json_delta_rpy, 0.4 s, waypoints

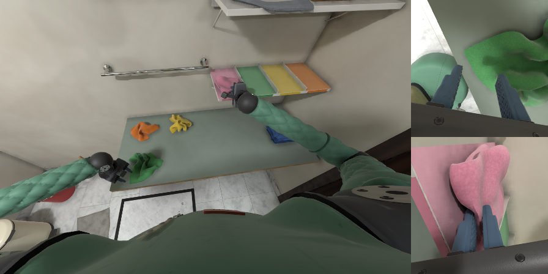R 746 -255 1141, 94 0 -34, 34 1 94, 10. L 460 387 848, 5 -6 -100, 85 -53 7, 46. Base. Head -9 54. Camera 131 -9 1603, 57 -9 -82, -15 -99 0

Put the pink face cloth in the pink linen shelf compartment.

{"right": {"position": {"x": 0.2, "y": 0.4, "z": 0.8}, "rotation": {"roll": -0.1, "pitch": 0.1, "yaw": 0.0}, "grip": 0.23}, "left": {"position": {"x": -0.2, "y": -0.1, "z": 0.2}}, "head": {"pan": -0.1, "tilt": -0.1}}
